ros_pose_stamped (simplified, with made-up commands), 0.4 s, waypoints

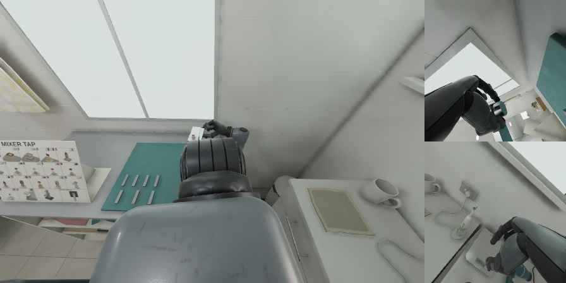R 559 -136 291, 0 -1 -100, 100 -9 0, 15, tips 17 25 123, 25 68 125, 6 44 75, -13 40 66. L 52 667 153, -95 -32 0, 31 -93 -19, 19, tips 17 -21 124, 26 -69 125, 6 -45 63, -13 -42 57. Base. Head 85 46. Camera 58 81 682, 6 69 -72, 100 -9 0
right_pose: {position: {x: 0.5595, y: -0.1363, z: 0.2907}, orientation: {x: 0.739, y: 0.673, z: -0.002, w: 0.002}}
right_gripper: {position: 0.0147}
right_thumb: {thumb_x: 0.0169, thumb_y: 0.0247, thumb_z: 0.1234}
right_index: {index_x: 0.0254, index_y: 0.0681, index_z: 0.1249}
right_middle: {middle_x: 0.0056, middle_y: 0.0436, middle_z: 0.0745}
right_ring: {ring_x: -0.0131, ring_y: 0.0404, ring_z: 0.0663}
left_pose: {position: {x: 0.0518, y: 0.6672, z: 0.1527}, orientation: {x: 0.683, y: 0.178, z: -0.707, w: 0.047}}
left_gripper: {position: 0.0192}
left_thumb: {thumb_x: 0.0168, thumb_y: -0.0212, thumb_z: 0.1237}
left_index: {index_x: 0.0255, index_y: -0.0691, index_z: 0.1255}
left_middle: {middle_x: 0.0056, middle_y: -0.0448, middle_z: 0.0631}
left_ring: {ring_x: -0.0135, ring_y: -0.0421, ring_z: 0.0568}
base: {forward: 0.0000, left: 0.0000, turn_left: 0.000}
head: {pan: 1.482, tilt: 0.802}

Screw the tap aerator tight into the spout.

right_pose: {position: {x: 0.5588, y: -0.1374, z: 0.2913}, orientation: {x: 0.739, y: 0.673, z: -0.001, w: 0.002}}
right_gripper: {position: 0.0148}
right_thumb: {thumb_x: 0.0171, thumb_y: 0.0245, thumb_z: 0.1233}
right_index: {index_x: 0.0258, index_y: 0.0681, index_z: 0.1248}
right_middle: {middle_x: 0.0056, middle_y: 0.0436, middle_z: 0.0746}
right_ring: {ring_x: -0.0134, ring_y: 0.0412, ring_z: 0.0655}
left_pose: {position: {x: 0.0513, y: 0.6627, z: 0.1538}, orientation: {x: 0.704, y: -0.016, z: -0.695, w: -0.148}}
left_gripper: {position: 0.0244}
left_thumb: {thumb_x: 0.0170, thumb_y: -0.0172, thumb_z: 0.1237}
left_index: {index_x: 0.0264, index_y: -0.0738, index_z: 0.1255}
left_middle: {middle_x: 0.0056, middle_y: -0.0443, middle_z: 0.0728}
left_ring: {ring_x: -0.0133, ring_y: -0.0399, ring_z: 0.0659}
base: {forward: 0.0001, left: 0.0001, turn_left: 0.000}
